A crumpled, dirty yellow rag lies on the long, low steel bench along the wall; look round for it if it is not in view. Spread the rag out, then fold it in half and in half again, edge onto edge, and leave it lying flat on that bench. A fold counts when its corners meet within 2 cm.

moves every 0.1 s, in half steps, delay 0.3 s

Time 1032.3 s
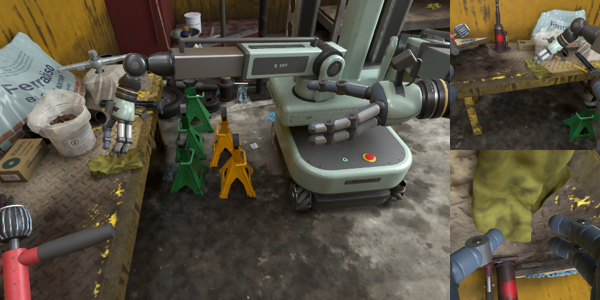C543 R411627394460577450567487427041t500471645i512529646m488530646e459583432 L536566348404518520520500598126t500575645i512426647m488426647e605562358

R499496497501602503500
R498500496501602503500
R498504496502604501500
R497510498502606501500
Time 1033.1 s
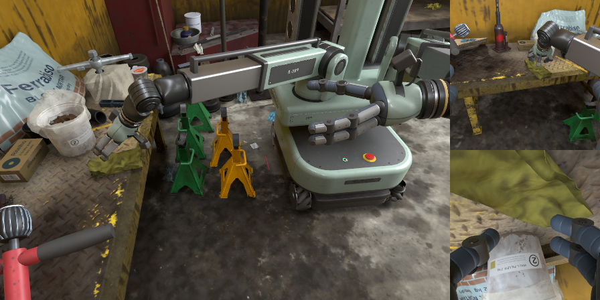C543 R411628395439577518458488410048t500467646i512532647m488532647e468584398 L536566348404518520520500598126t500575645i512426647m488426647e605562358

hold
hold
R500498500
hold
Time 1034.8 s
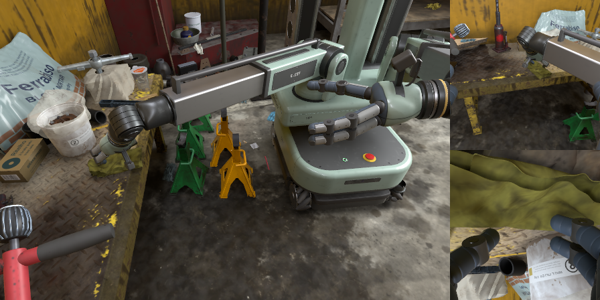C543 R410634395450576541426487434048t500467646i512532647m488532647e461589385 L536566348404518520520500598126t500575645i512426647m488426647e605562358

R500512500
hold
hold
hold
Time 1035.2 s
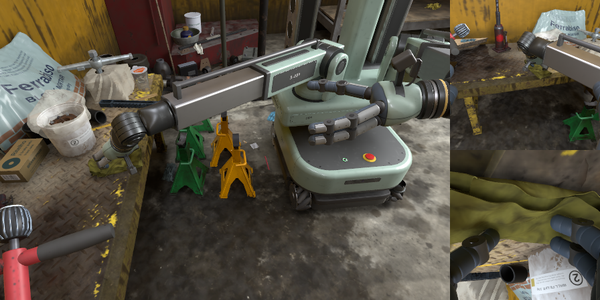C543 R410638395450576541426487433048t500467645i512532647m488532647e461593385 L536566348404518520520500598126t500575645i512426647m488426647e605562358

R503502499500486500500t500499500
R503502499500472500500
R504502500498460499500i500501499
R503502502498456499500
R505502503500454500500
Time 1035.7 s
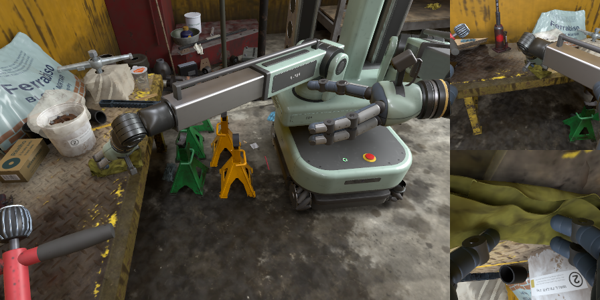C543 R410638395449576541427488432048t500467645i512532647m488532647e461593385 L536566348404518520520500598126t500575645i512426647m488426647e605562358

R505502503499452502500t500499501
R506502501499452502500
R506502501499454502500t500498501
R506502501498454499500i500500501
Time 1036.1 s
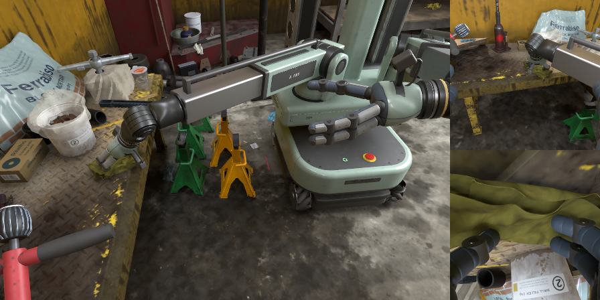C543 R411638395442576528445488417048t500467645i512532646m488532647e466593392 L536566348404518520520500598126t500575645i512426647m488426647e605562358

R506502501498454499500
R508502502497452501500
R508502502497452501500
R510502503499454502500i500499500
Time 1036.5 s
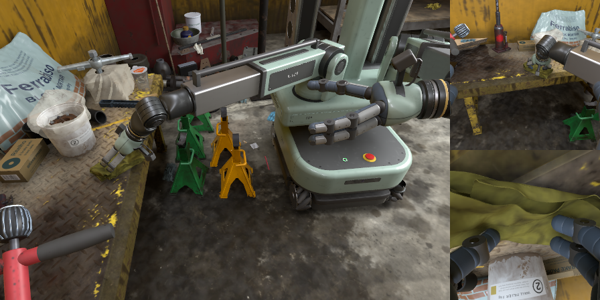C543 R411638394436576512469488406048t500467645i512533646m488532647e471593401 L536566348404518520520500598126t500575645i512426647m488426647e605562358

R511502502500454500500t500498501
R511502502498454499500
R512502500498452499500
R512502503497452501500t500498500
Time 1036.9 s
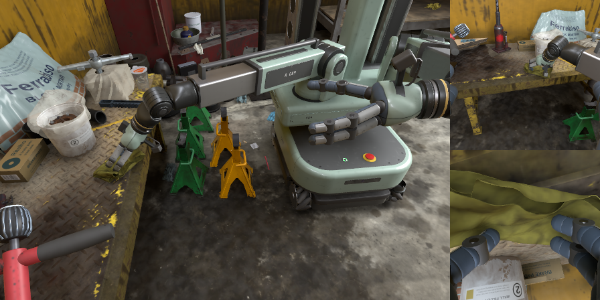C543 R413638394435576494495488401048t500467645i512532647m488532647e474593411 L536566348404518520520500598126t500575645i512426647m488426647e605562358

R513502501497452501500
R513502501498454499500
R514502499498456499500
R516504500502468501500
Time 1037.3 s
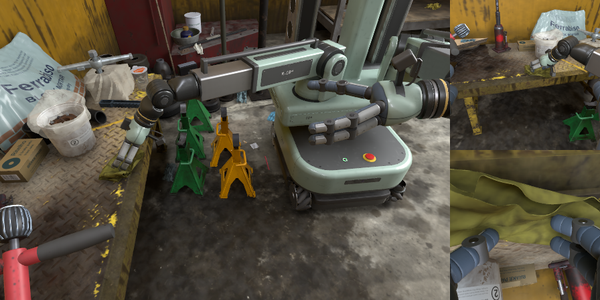C543 R415638394439576477521488403049t500466646i512532647m488532647e474593419 L536566348404518520520500598126t500575645i512426647m488426647e605562358

R519504499503482502500t500501500i500501499
R520506498507492504500
R521506496511498504500i500501500
Rt500501500
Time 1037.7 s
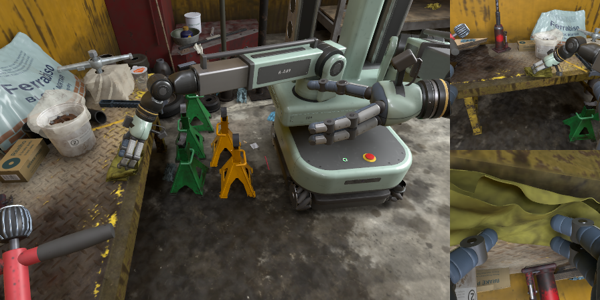C543 R417638394446576464544488411050t500465646i512532647m488532647e473594426 L536566348404518520520500598126t500575645i512426647m488426647e605562358

Rt500501500
hold
R503502499t500501500
hold
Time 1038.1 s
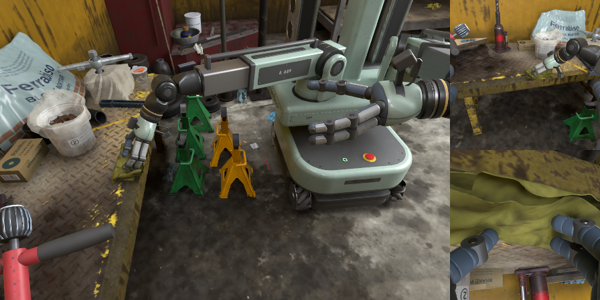C543 R420639394445576466547494412050t500466645i512533646m488532647e476594425 L536566348404518520520500598126t500575645i512426647m488426647e605562358

hold
R503500499t500501500
R503490499497500498500
R503478499495500497500i500499500
R504462500495500497500t500501501
R509448501
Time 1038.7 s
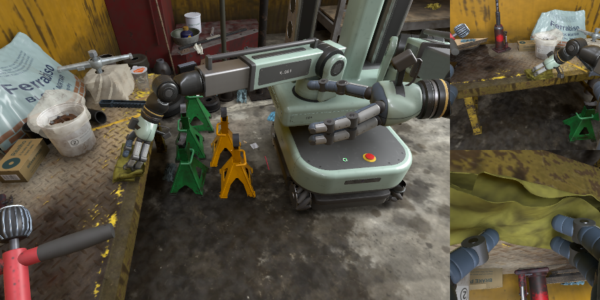C543 R420639394445577467547495412049t500466645i512533646m488532647e476594425 L536566348404518520520500598126t500575645i512426647m488426647e605562358

R518442501t500499500
R525440501
R522458501t500499499
R513476501
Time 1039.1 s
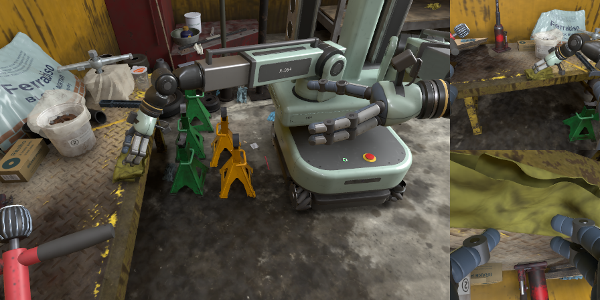C543 R421633394446577465546492412048t500467646i512532646m488532647e477590426 L536566348404518520520500598126t500575645i512426647m488426647e605562358

hold
hold
hold
hold
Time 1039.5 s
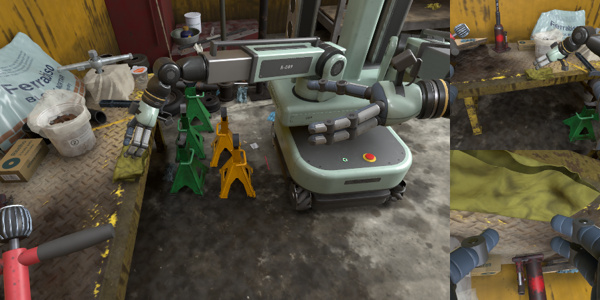C543 R424627394446577465547492412049t500466645i512532646m488532647e479584426 L536566348404518520520500598126t500575645i512426647m488426647e605562358

hold
R512494495481524496500i500501500m500501500
R522492490464550490500
R530492488450568487500
R533492487446574485500
R534492485446576485500
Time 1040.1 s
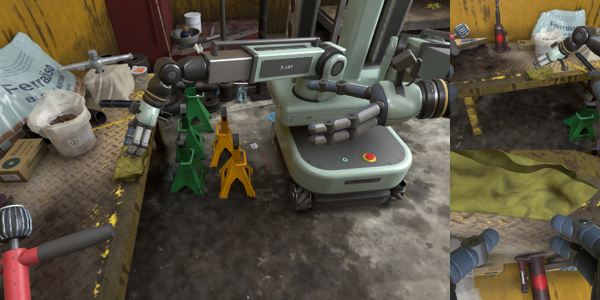C543 R425626394445575465540487409049t500466645i512532646m488532647e480584426 L536566348404518520520500598126t500575645i512426647m488426647e605562358

R532492484445576484500
R533492482444578486500
R533492482444576486500
R529498478444572493500
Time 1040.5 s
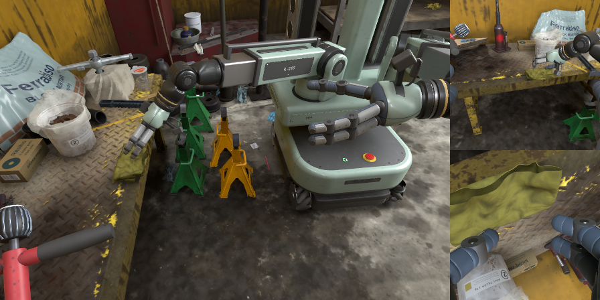C543 R430625391437570468498457410049t500466645i512533646m488533647e489586424 L536566348404518520520500598126t500575645i512426647m488426647e605562358

R526504471447568499500
R525510466449564505500
R526512464447562508500
R526512464447562508500
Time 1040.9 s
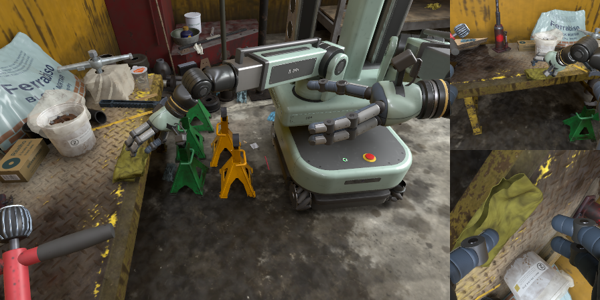C543 R435625388429566475461433437049t500466645i512533646m488533647e498588419 L536566348404518520520500598126t500575645i512426647m488426647e605562358

R523516465450560510500
R512528472463544511500
R498544480480526511500
R489556487491514511500
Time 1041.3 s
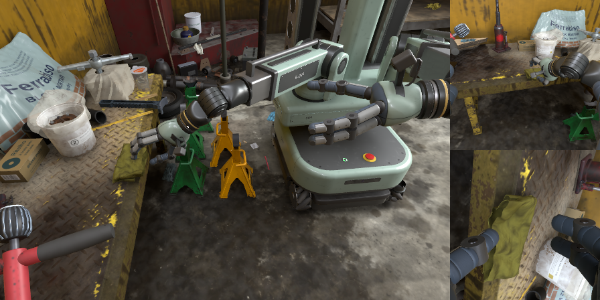C543 R439627383419557485447418476049t500466645i512533646m488533647e506594411 L536566348404518520520500598126t500575645i512426647m488426647e605562358

R487558490496508511500
R491542495
hold
hold
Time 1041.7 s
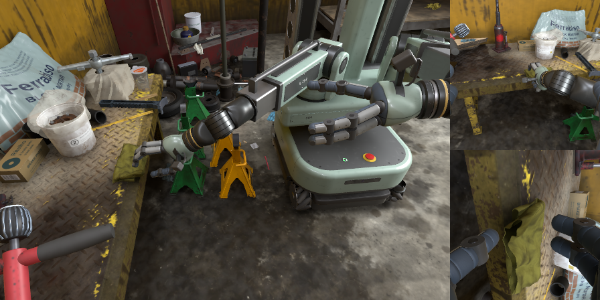C543 R438634380414550492450413495049t500466645i512533646m488533647e508602403 L536566348404518520520500598126t500575645i512426647m488426647e605562358

hold
hold
R495490497
R491484495
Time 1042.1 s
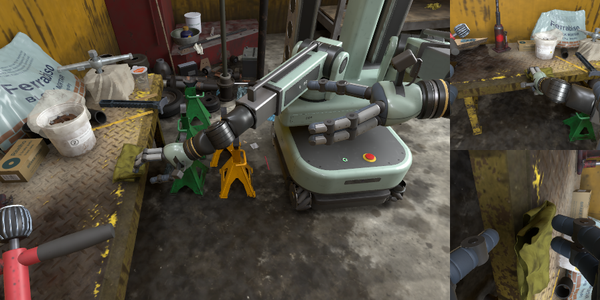C543 R437639379412547492453412496049t500466645i512533646m488533647e508608402 L536566348404518520520500598126t500575645i512426647m488426647e605562358

R487478495
R485476494
R484480495
R481486496
R480492498
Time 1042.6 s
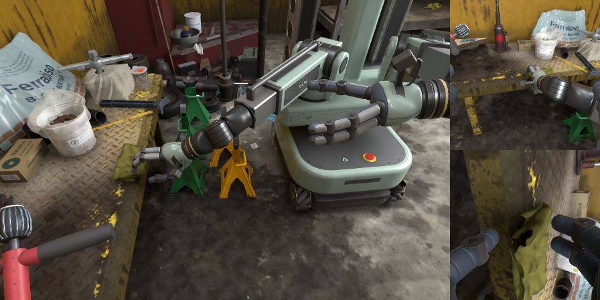C543 R436637378412547492453412497049t500466645i512533646m488533647e507607401 L536566348404518520520500598126t500575645i512426647m488426647e605562358

R479494497
R480494498
R480494498
R486486501
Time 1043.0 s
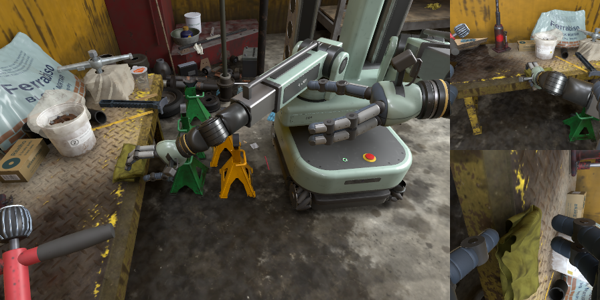C543 R433635378412548492453412497049t500466645i512533646m488533647e504605400 L536566348404518520520500598126t500575645i512426647m488426647e605562358

R491480504
R495482504
hold
hold
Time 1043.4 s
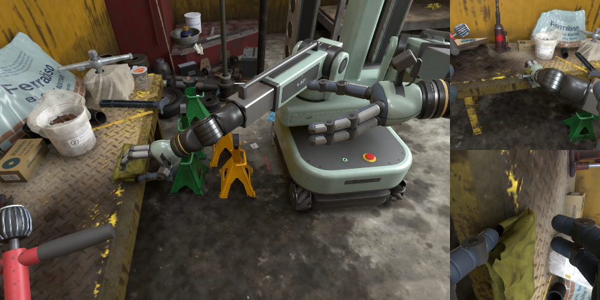C543 R430634377412548492453412496049t500466645i512533646m488533647e501604400 L536566348404518520520500598126t500575645i512426647m488426647e605562358

hold
R501498505488508500500t500504500i500495500m500495500
R504498509475514499500
R505500512466518499500t500504500i500495500m500495500
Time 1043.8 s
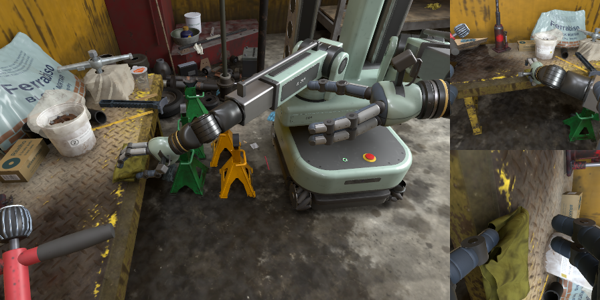C543 R429632378412547492453412496049t500466645i512533646m488533647e501603400 L536566348404518520520500598126t500575645i512426647m488426647e605562358

R505502512463520497500t500504500i500495500m500495500
R503502511461520496500t500504500i500495500m500495500
R503502511461522496500t500504500i500495500m500495500
R504502509460522497500t500504500i500495500m500495500
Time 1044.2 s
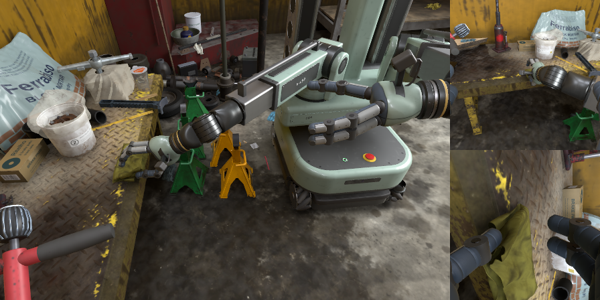C543 R429632379412547493452412509042t500470645i512529646m488529647e501603401 L536566348404518520520500598126t500575645i512426647m488426647e605562358

R504502509462522498500t500504500i500495500m500495500
R503502506462520498500t500504500i500495500m500495500
R502502504463520497500t500504500i500495500m500495500
R502504501474514497500t500504500i500495500m500495500
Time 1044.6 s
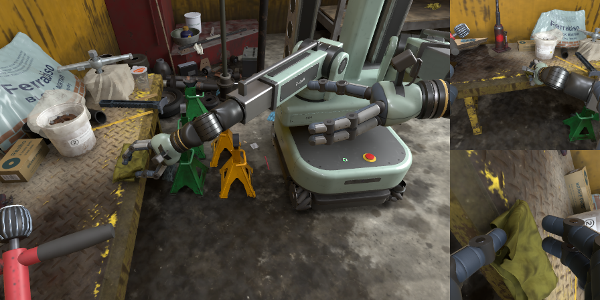C543 R430633381412547493453418534032t500474645i512523646m488523647e502604403 L536566348404518520520500598126t500575645i512426647m488426647e605562358

R503504499t500504500i500495500m500495500
R504504498496502500500t500504500i500495500m500495500
R505504496t500504500i500495500m500495500
R503504495t500504500i500495500m500495500
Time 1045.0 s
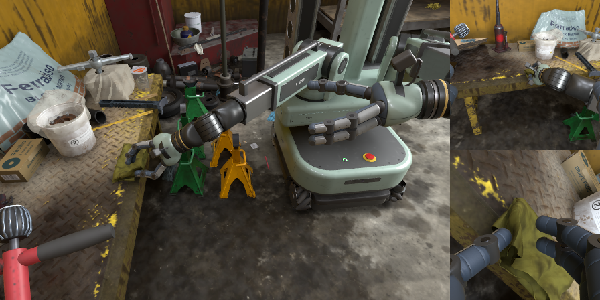C543 R430634382412547493457429555021t500479645i512517646m488517647e502604404 L536566348404518520520500598126t500575645i512426647m488426647e605562358

R503502495t500504500i500495500m500495500
R503502495t500504500i500495500m500495500
R505502496t500504500i500495500m500495500
R505504496t500504500i500495500m500495500
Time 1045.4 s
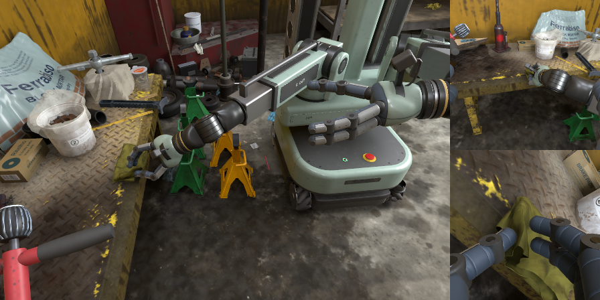C543 R431635381412547493457430557011t500484645i512512647m488512647e502605403 L536566348404518520520500598126t500575645i512426647m488426647e605562358

R505502496t500504500i500495500m500494500
Rt500504500i500495500m500494500
Rt500504500i500495500
Rt500505500
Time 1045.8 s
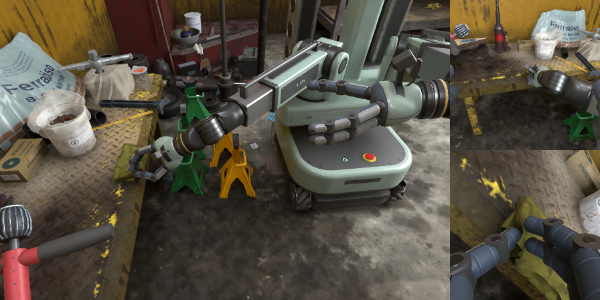C543 R431636380412547493457430557001t500488645i512506647m488506647e503606402 L536566348404518520520500598126t500575645i512426647m488426647e605562358

Rt500506499
Rt500505498i500495498m500494498
Rt500509496i500491496m500491496
Rt500513493i500488494m500488494
hold
hold
Rt500513494
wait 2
R500494500506496501500
R498490499513494501500
R498484499518490501500
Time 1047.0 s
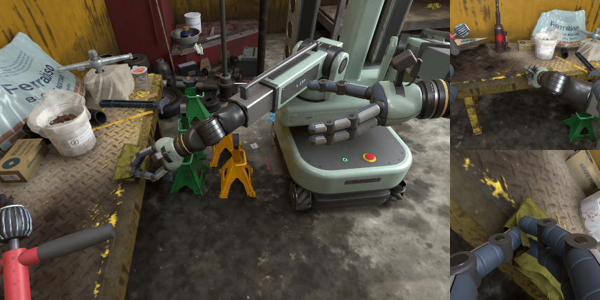C543 R431636380412547493457430557000t500491646i512502647m488503648e503606402 L536566348404518520520500598126t500575645i512426647m488426647e605562358

R498484496520490502500
R498482496521488503500
R498482496522488501500
R497482498522488501500
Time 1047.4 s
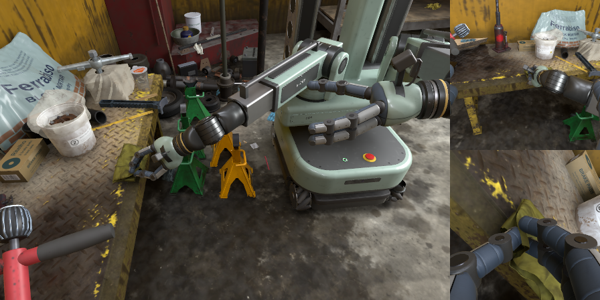C543 R431635380412547493456426550000t500491646i512502647m488503648e503605402 L536566348404518520520500598126t500575645i512426647m488426647e605562358

R495482497522490501500
R495482497522490501500
R495482497522490501500
R495482497522490501500
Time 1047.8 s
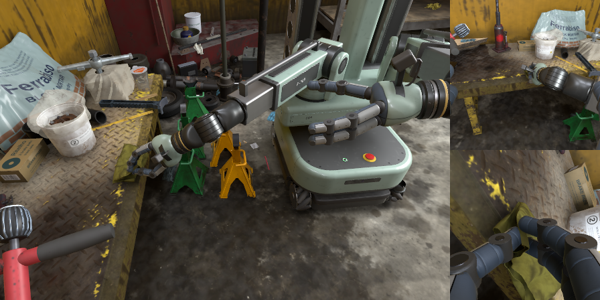C543 R430632379412547493453420537000t500491646i512502647m488503648e502603401 L536566348404518520520500598126t500575645i512426647m488426647e605562358

R494482499524490502500
R492482498526490503500
R490482497529490503500
R489482496530488501500
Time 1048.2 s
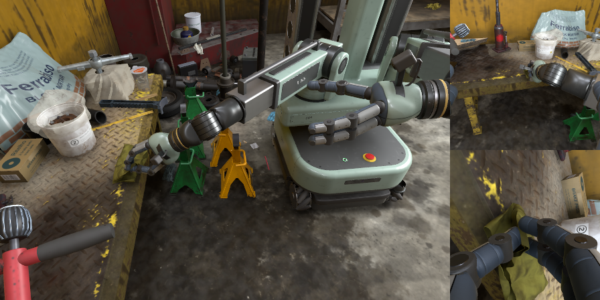C543 R429630379412548494452415524000t500491646i512502647m488503648e501601400 L536566348404518520520500598126t500575645i512426647m488426647e605562358

R490482497530490501500
R492488498521492500500
hold
R500496500
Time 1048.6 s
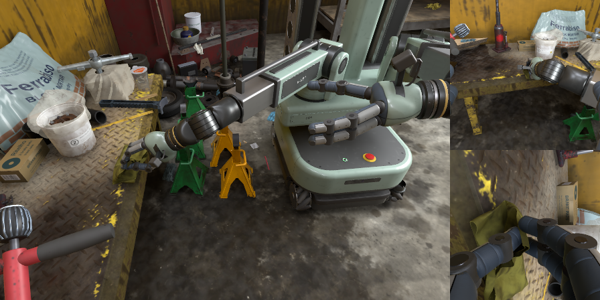C543 R428627378412548496452412506000t500491646i512502647m488502648e499599399 L536566348404518520520500598126t500575645i512426647m488426647e605562358

R502496501502500501500
hold
hold
R500498500
hold
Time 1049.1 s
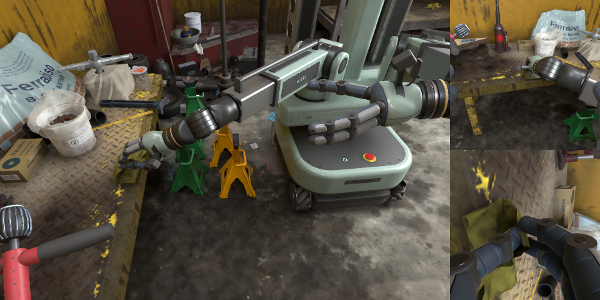C543 R427626378412548497452412499000t500491646i512502647m488502648e498598398 L536566348404518520520500598126t500575645i512426647m488426647e605562358

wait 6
R500502500
R500508500499502497500
R500514500
R503516499499504497500
R503516499
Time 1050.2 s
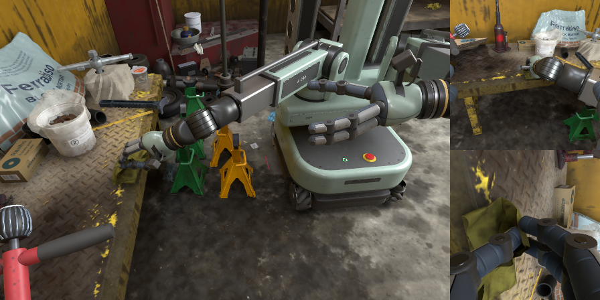C543 R427626378412547497453412499000t500491646i512502647m488502648e498598397 L536566348404518520520500598126t500575645i512426647m488426647e605562358

R501516498499504497500
R500516500
R500514500502502497500
hold
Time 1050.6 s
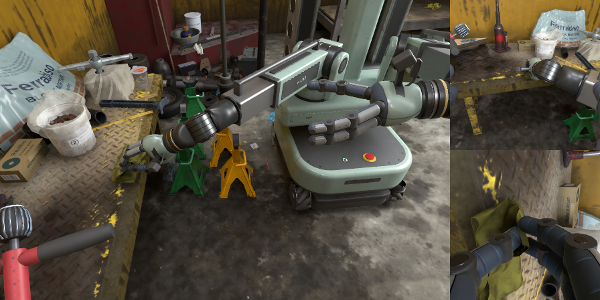C543 R427629378413549499451413500000t500491646i512502647m488502648e498600397 L536566348404518520520500598126t500575645i512426647m488426647e605562358

hold
hold
hold
hold
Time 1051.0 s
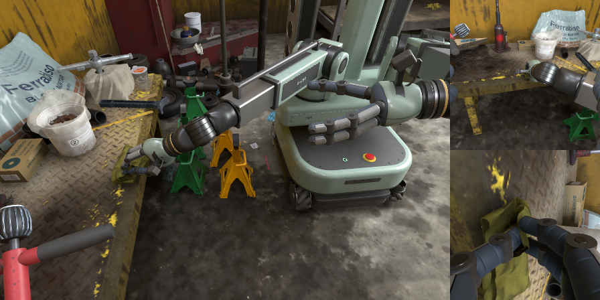C543 R427632378413550500450413500000t500491646i512502647m488502648e497602396 L536566348404518520520500598126t500575645i512426647m488426647e605562358

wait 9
R500504500499502497500
R500508500499502495500
R501510498499502490500
R501510498499502490500
R500510500499502490500
R498512499501502491500
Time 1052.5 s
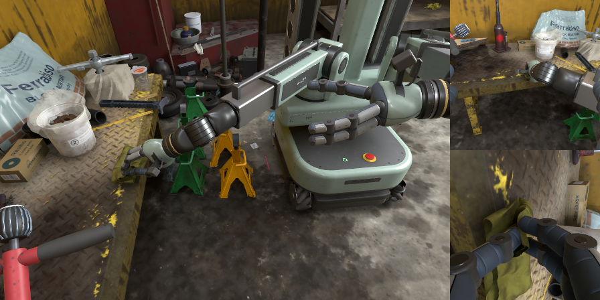C543 R427633378414551501449414501000t500491646i512502647m488502648e497602395 L536566348404518520520500598126t500575645i512426647m488426647e605562358

R498510499500502488500
R498510499501500487500
R500508500499500486500
R501508498499500486500
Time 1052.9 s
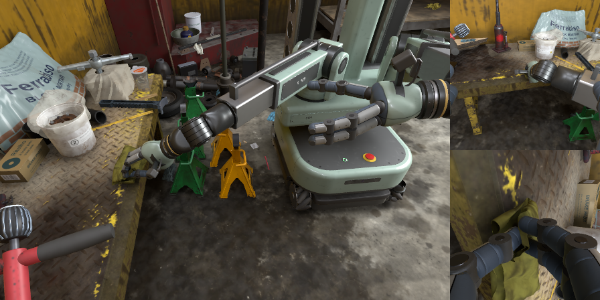C543 R427636378417556501444417501000t500491646i512502647m488502648e495601395 L536566348404518520520500598126t500575645i512426647m488426647e605562358

R501508498499500486500
R499508497501500487500
R498506499
R500502500500500496500
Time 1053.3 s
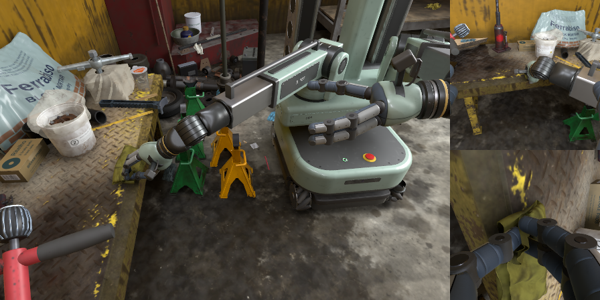C543 R426638378422563502437422502000t500491646i512502647m488502648e492600394 L536566348404518520520500598126t500575645i512426647m488426647e605562358

hold
hold
hold
R499498502499498490500
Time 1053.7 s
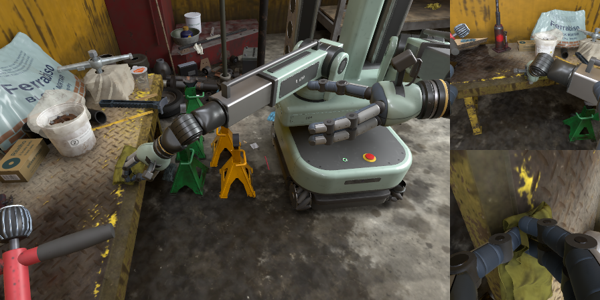C543 R426639378426567502433426502000t500491646i512502647m488502648e490599394 L536566348404518520520500598126t500575645i512426647m488426647e605562358

R497498501499498481500
R496496500499498474500
R496496500501498470500
R496496500499498469500
R496498500499498469500
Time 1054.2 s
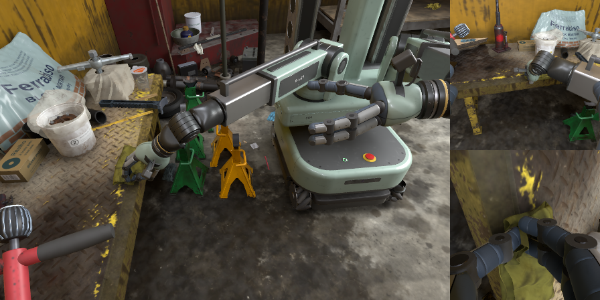C543 R426639378429570501430429501000t500491646i512502647m488502648e488597394 L536566348404518520520500598126t500575645i512426647m488426647e605562358

R497498501499498469500
R497500501500498468500
R497500501500498468500
R496502500500498468500
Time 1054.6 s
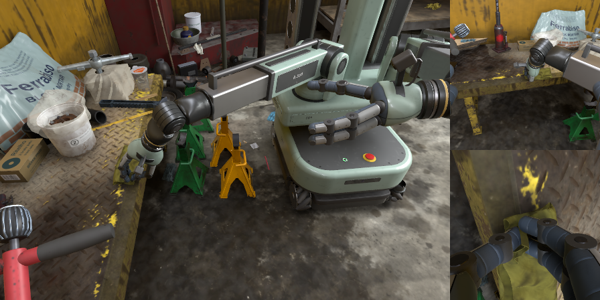C543 R426639378442581500419442501000t500491646i512502647m488502648e481592394 L536566348404518520520500598126t500575645i512426647m488426647e605562358

R496502500499498469500
R496502500501498470500
R497504501500498479500
hold
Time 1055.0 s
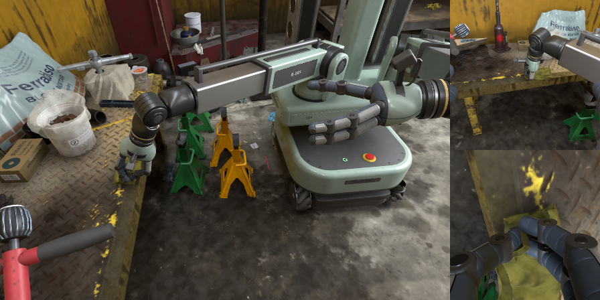C543 R426639378457590500410457500000t500491646i512502647m488502648e472587393 L536566348404518520520500598126t500575645i512426647m488426647e605562358

hold
hold
hold
Rt500502499i500504500m500504500
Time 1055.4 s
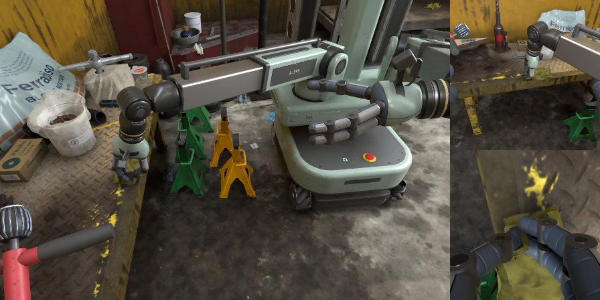C543 R425639378468595499405468499000t500491646i512502647m488502647e465584393 L536566348404518520520500598126t500575645i512426647m488426647e605562358

hold
hold
Ri500504500m500502500
Rm500501499
R500502500i500504500
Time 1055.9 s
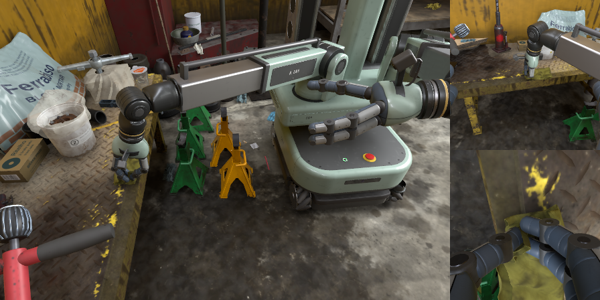C543 R425639378469595499405469499000t500491646i512504647m488504647e464584393 L536566348404518520520500598126t500575645i512426647m488426647e605562358

Rm500500499
Ri500504499m500498498
hold
Ri500504499m500497498
Ri500504500m500497498
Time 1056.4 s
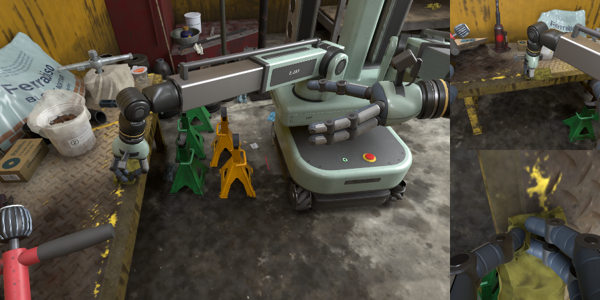C543 R425639378469595499405469499000t500492645i512509647m488506646e464584393 L536566348404518520520500598126t500575645i512426647m488426647e605562358

Ri500505500
Ri500505500
Ri500505501
Ri500506501
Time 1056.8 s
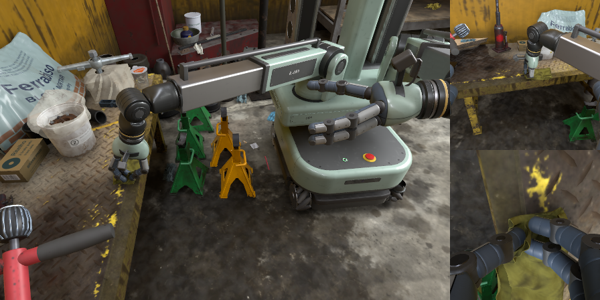C543 R425639378469595499405469499000t500492645i512512645m488505645e464584393 L536566348404518520520500598126t500575645i512426647m488426647e605562358

Ri500506501
Ri500506501
Ri500506501
Ri500506500
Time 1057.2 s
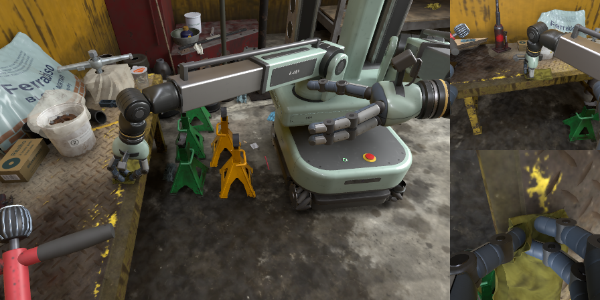C543 R425639378469595499405469499002t500492645i512517646m488505644e464584393 L536566348404518520520500598126t500575645i512426647m488426647e605562358

Ri500506500
Ri500506500
Ri500506500
hold
